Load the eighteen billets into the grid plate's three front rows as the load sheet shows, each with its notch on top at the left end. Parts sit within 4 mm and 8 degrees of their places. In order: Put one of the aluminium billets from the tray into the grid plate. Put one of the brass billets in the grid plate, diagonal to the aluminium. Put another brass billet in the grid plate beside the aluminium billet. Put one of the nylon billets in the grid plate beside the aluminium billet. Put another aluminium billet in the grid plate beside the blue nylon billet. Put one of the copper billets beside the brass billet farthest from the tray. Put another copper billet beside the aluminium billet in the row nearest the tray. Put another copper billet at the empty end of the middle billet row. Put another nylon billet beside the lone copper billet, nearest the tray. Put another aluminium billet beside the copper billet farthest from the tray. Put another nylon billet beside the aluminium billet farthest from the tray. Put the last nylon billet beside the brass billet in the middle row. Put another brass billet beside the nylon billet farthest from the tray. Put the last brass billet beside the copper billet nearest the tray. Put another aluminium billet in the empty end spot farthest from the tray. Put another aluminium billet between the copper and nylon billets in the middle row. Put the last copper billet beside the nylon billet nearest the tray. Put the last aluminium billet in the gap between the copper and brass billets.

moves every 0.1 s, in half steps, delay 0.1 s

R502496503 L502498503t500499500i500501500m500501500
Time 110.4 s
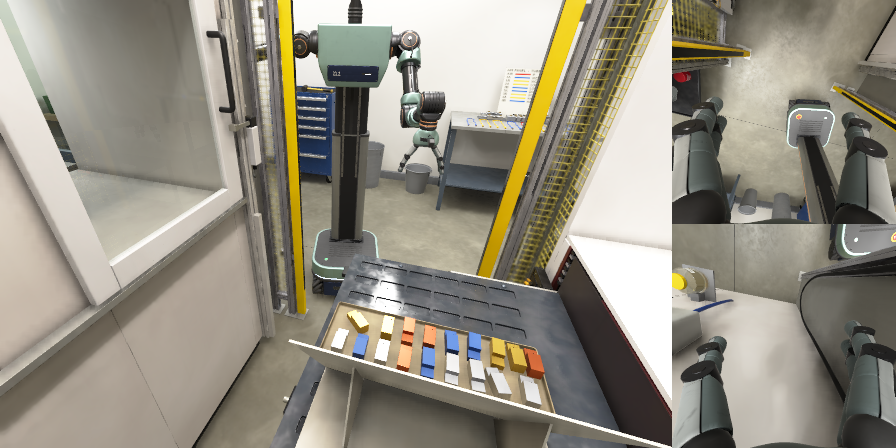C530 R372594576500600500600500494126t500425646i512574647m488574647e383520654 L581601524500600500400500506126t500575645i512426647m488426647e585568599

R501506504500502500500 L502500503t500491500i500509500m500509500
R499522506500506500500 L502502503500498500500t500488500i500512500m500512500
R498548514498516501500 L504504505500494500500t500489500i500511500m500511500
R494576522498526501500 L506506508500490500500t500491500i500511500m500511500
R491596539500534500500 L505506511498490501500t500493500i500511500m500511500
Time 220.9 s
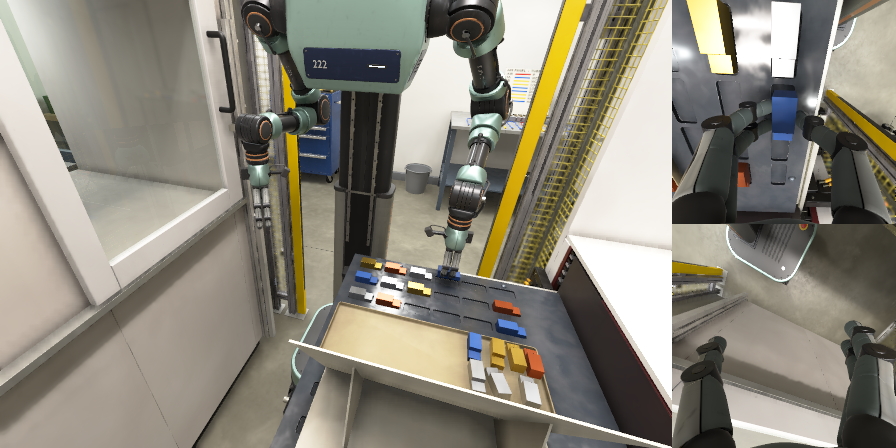C530 R449607448500600500521500402126t500425646i512574647m488574647e482550520 L583643427500600500530500596020t500519645i512482647m488482646e611538485

hold
hold
hold
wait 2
L498500497
hold
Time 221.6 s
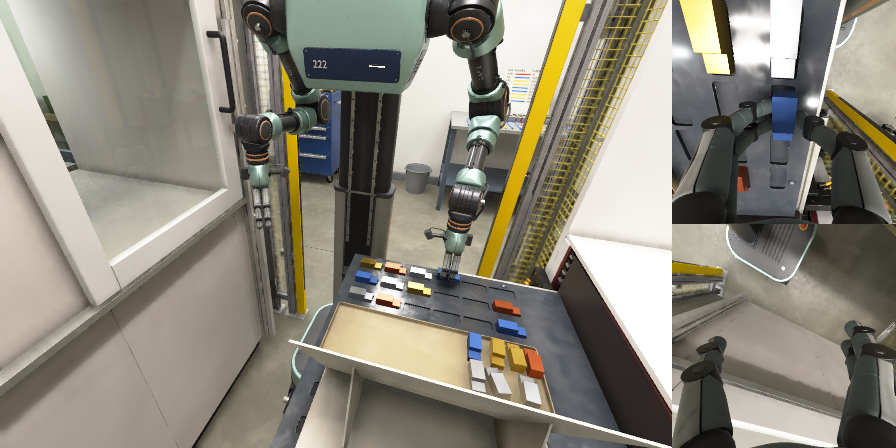C530 R449607448500600500521500402126t500425646i512574647m488574647e482550520 L583644426500600500529500596020t500519645i512482647m488482646e610538484

hold
hold
L498502497500502500500
L495506496500504500500
L496510498
L500512500
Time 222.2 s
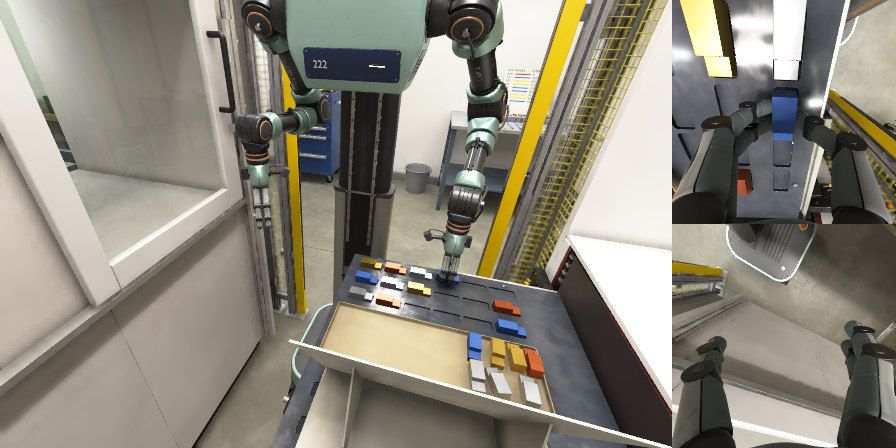C530 R449607448500600500521500402126t500425646i512574647m488574647e482550520 L583645426500600500531500595020t500519645i512482647m488482646e609539484

L500510500
L499508498
L499506498
hold
hold
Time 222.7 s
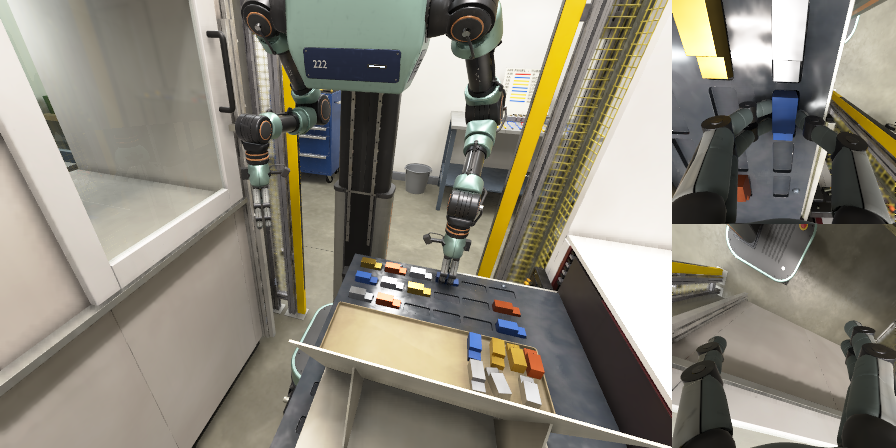C530 R449607448500600500521500402126t500425646i512574647m488574647e482550520 L583647426500600500531500595020t500519645i512482647m488482646e608540483

Lt500491497i500507498m500507498
L500502500t500499500i500500501m500500501
Lt500501500i500498500m500498500
L498496501t500502500i500497500m500497500
L498482501t500504499i500496499m500496499
L500468500t500503500
L500458500i500497500
L499456498500502500500
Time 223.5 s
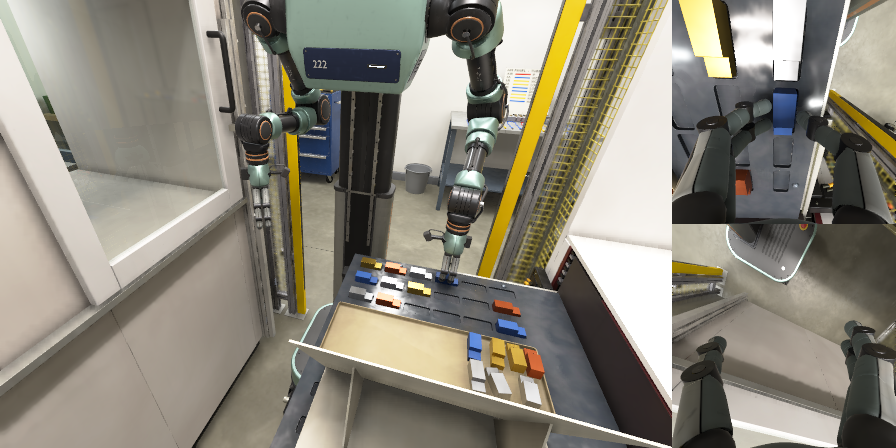C530 R449607448500600500521500402126t500425646i512574647m488574647e482550520 L583643426500600500531500595029t500523645i512477646m488477646e611537484

L498464484500512500500t500501500
L500478466500526500500
L496490431500552500500t500501500m500499501
L495498402502576499500
L494500383502588499500
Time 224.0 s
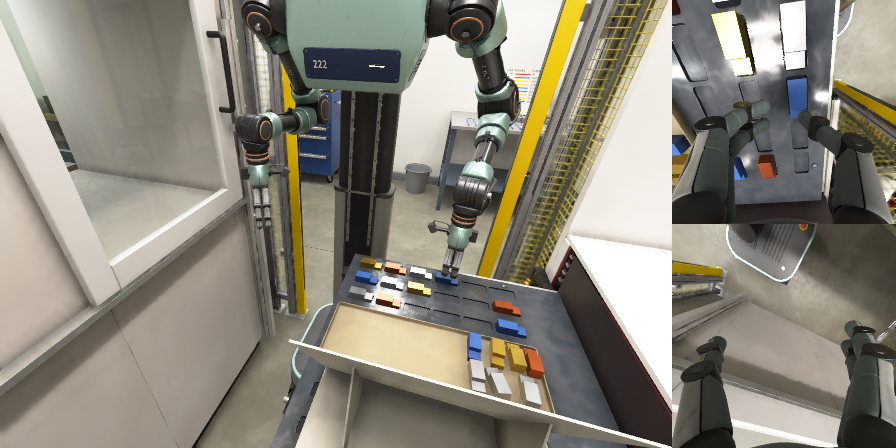C530 R449607448500600500521500402126t500425646i512574647m488574647e482550520 L582636412500600500565500576032t500525645i512476647m488476647e615541474

L495500378500594500500
L493498376500598500500
L495498378500598500500
L494498388500590500500
L496498399500580500500
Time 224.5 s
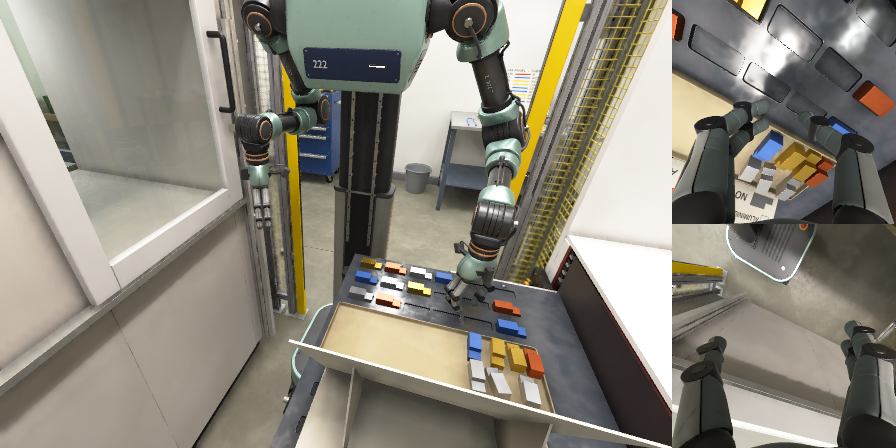C530 R449607448500600500521500402126t500425646i512574647m488574647e482550520 L581636378500600500600500497032t500525645i512476647m488476647e609553448

L496502426500560500500
L497506455499540498500
L499508481499520498500
L499508496
L500506500
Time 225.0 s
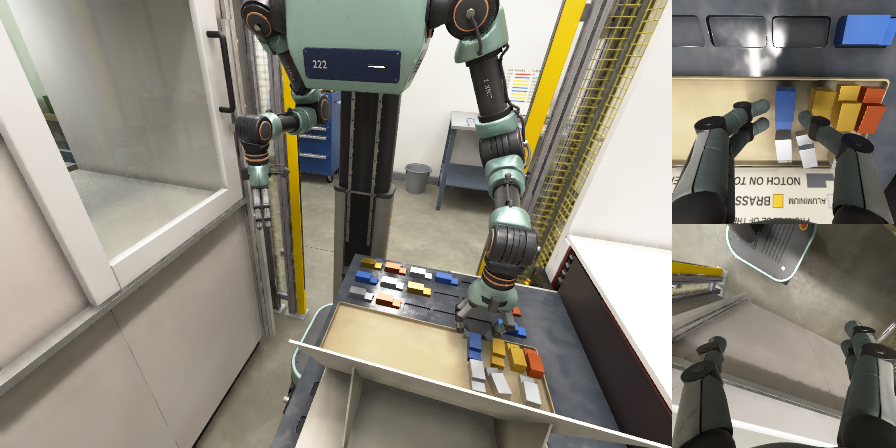C530 R449607448500600500521500402126t500425646i512574647m488574647e482550520 L581638366500600501594500465032t500525645i512476647m488476647e603557438

L498504501
hold
hold
hold
hold
hold
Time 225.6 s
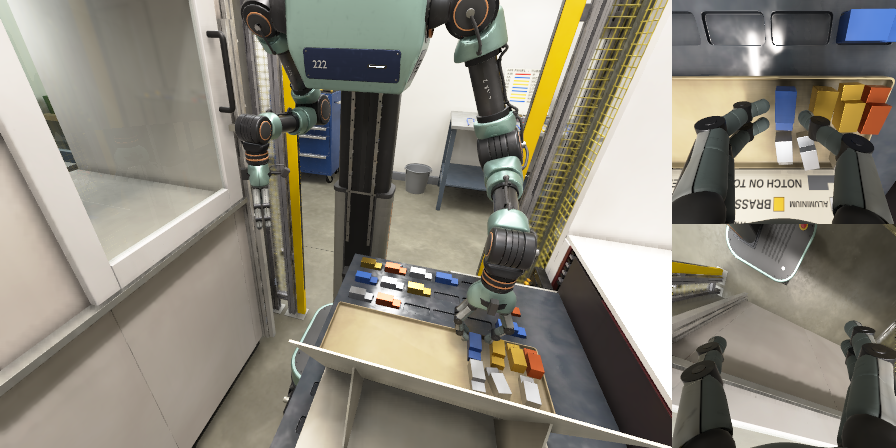C530 R449607448500600500521500402126t500425646i512574647m488574647e482550520 L581639366500600501594500465032t500525645i512476647m488476647e603557438

L501498502
L502498503
hold
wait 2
L498512501
L500524503498500501500
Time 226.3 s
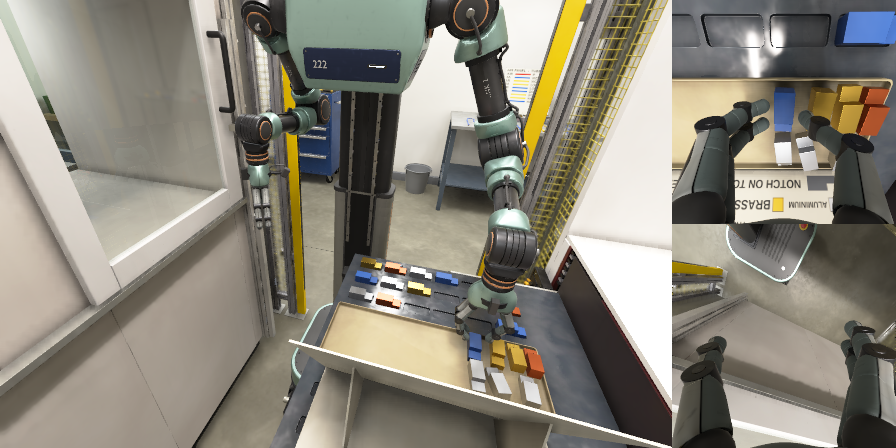C530 R449607448500600500521500402126t500425646i512574647m488574647e482550520 L581639367500600500594500465032t500525645i512476647m488476647e602557439

L498524504
L495518504
hold
L498502501
hold
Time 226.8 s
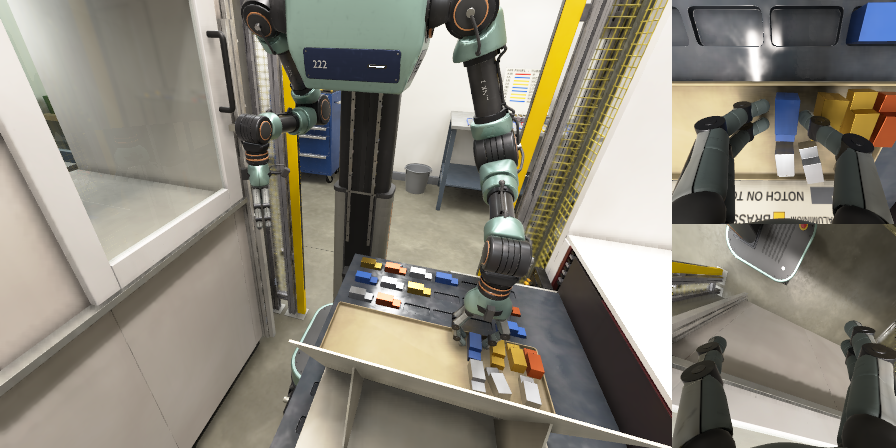C530 R449607448500600500521500402126t500425646i512574647m488574647e482550520 L580645367500600500594500465032t500525645i512476647m488476647e600558439

hold
Lt500496500i500504500m500505500
Li500505500m500506500
Lt500496500i500505500m500506500
Lt500496500i500505500m500506500
Lt500499500i500501500m500501500
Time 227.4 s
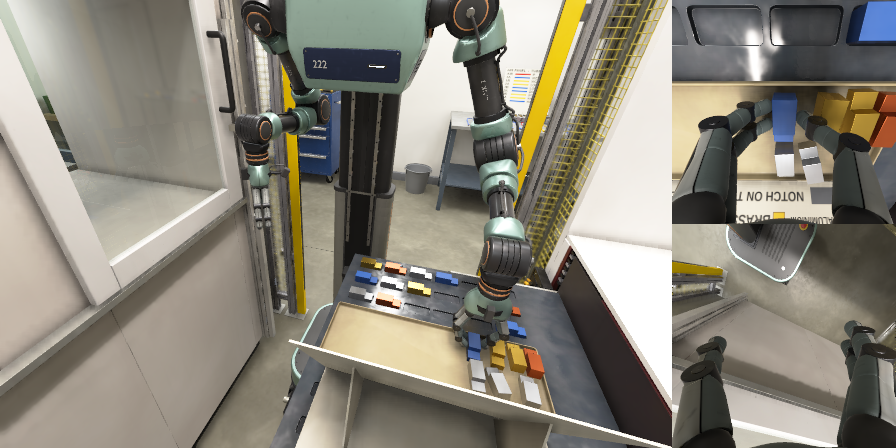C530 R449607448500600500521500402126t500425646i512574647m488574647e482550520 L580645367500600500594500465024t500521645i512480647m488481647e600558439

Lt500490497i500507498m500508497
Lt500481492i500514494m500514494
Lt500478490i500517493m500517493
L498496501t500481491i500515494m500516494
L498482501t500480492i500516495m500516494
L500468503i500516494
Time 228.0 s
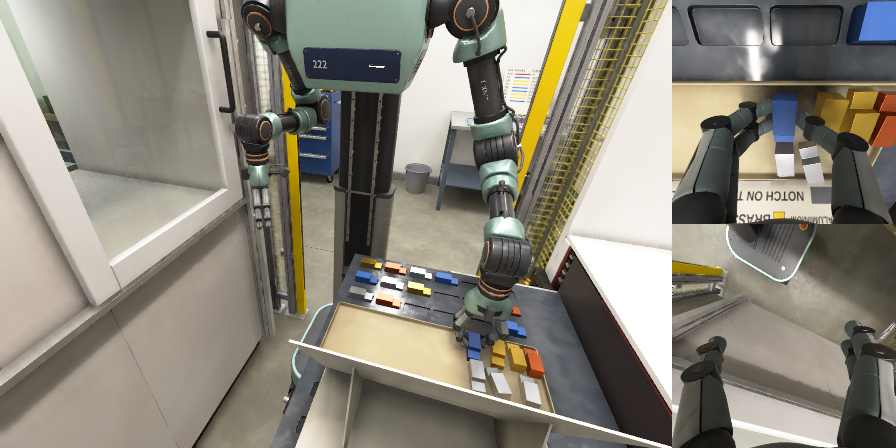C530 R449607448500600500521500402126t500425646i512574647m488574647e482550520 L580642367500600500594500465020t500519645i512482646m488483647e601558439

L500460503
L500460503500496500500t500481492
L498468511500486500500
L497482527502474499500
L495492548500450500500
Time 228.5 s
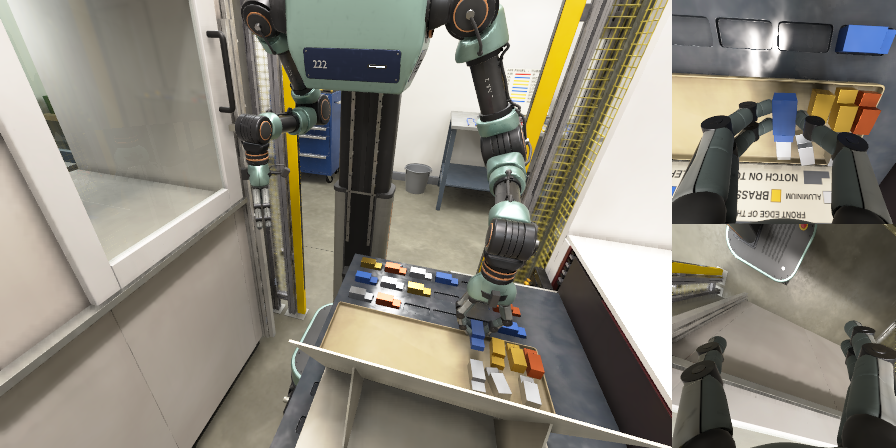C530 R449607448500600500521500402126t500425646i512574647m488574647e482550520 L580635370500600500597500475020t500519645i512482646m488483647e606555442

L494496569500426500500
L494498584500410500500
L493498595500398500500
L491498596500396500500
L491498593500398500500t500482492i500515494m500515494
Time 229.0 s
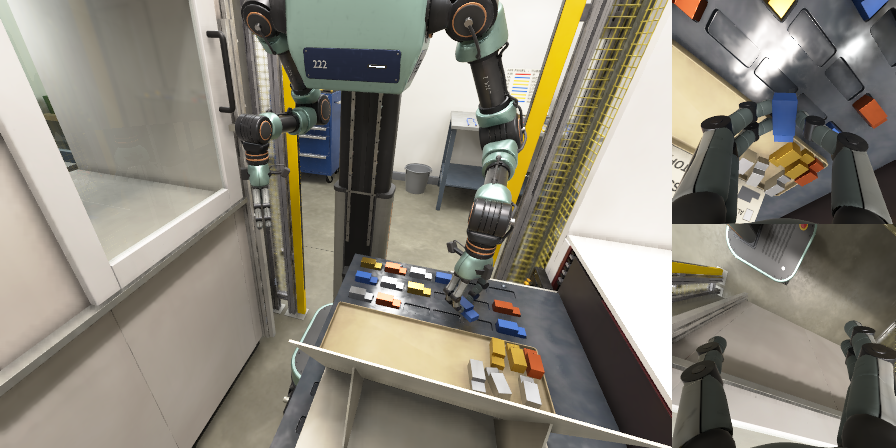C530 R449607448500600500521500402126t500425646i512574647m488574647e482550520 L578635395500600500577500564020t500519645i512482646m488483647e610550460

L493500582500408500500
L494502569500420500500
L494514549500442500500
L497528530501466502500
L499532513501484502500
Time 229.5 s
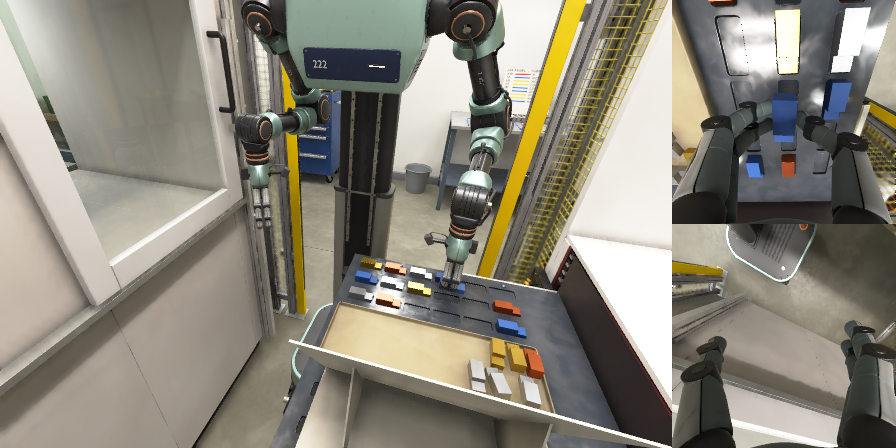C530 R449607448500600500521500402126t500425646i512574647m488574647e482550520 L577639409500600500531500595020t500519645i512482646m488483646e608546474

L500532503
L499524498
L499514498
L498506501
hold
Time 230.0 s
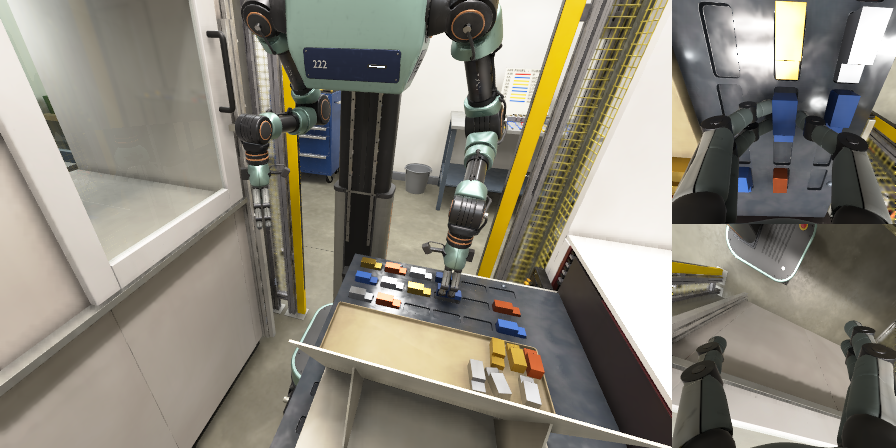C530 R449607448500600500521500402126t500425646i512574647m488574647e482550520 L577644409500600500531500595020t500519645i512482646m488483646e605548473

hold
hold
L498502501499502498500
L497506502499504498500
L497510502
L497512500
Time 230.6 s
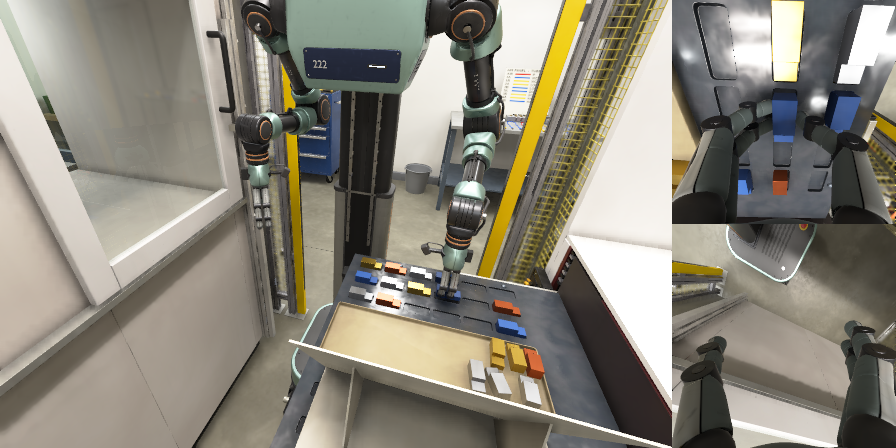C530 R449607448500600500521500402126t500425646i512574647m488574647e482550520 L577645409500600500532500595020t500519645i512482646m488483646e604549474

L497512500
L500510500
hold
L500500500
hold
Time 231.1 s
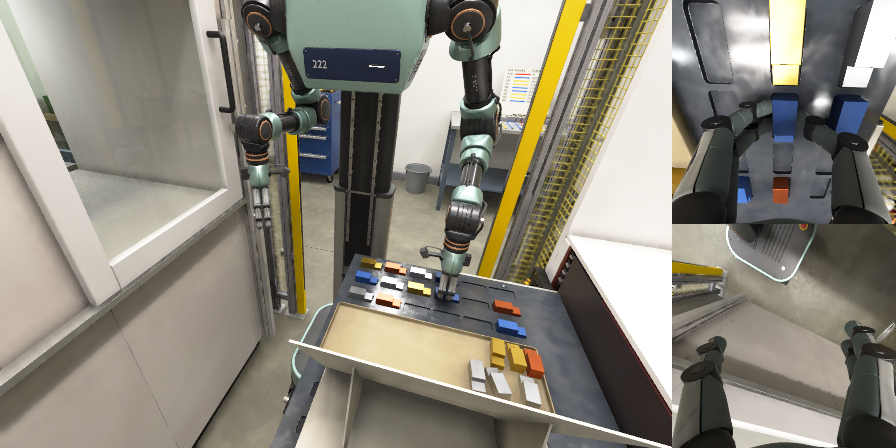C530 R449607448500600500521500402126t500425646i512574647m488574647e482550520 L577647409500600500532500595020t500519645i512482646m488483646e602550473

hold
Lt500481492i500515494m500516494
hold
L500500500
hold
L499500498
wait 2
L500502500t500485494i500512496m500512496
Lt500495498i500504499m500504499
Lt500501500i500499500m500499500
L500498503t500502500i500498500m500498500
L500484503t500503500i500497500m500497500
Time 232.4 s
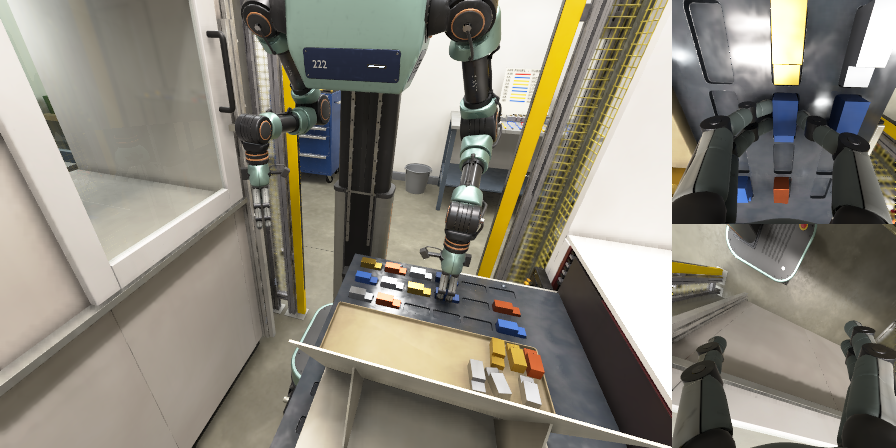C530 R449607448500600500521500402126t500425646i512574647m488574647e482550520 L577647409500600500532500595024t500521645i512481646m488481647e602550473

L500468500t500503500i500497500m500497500
L499456498
L499454498501502502500i500498500m500497500
L503466488501512502500i500498500m500497500
L507480472500528500500
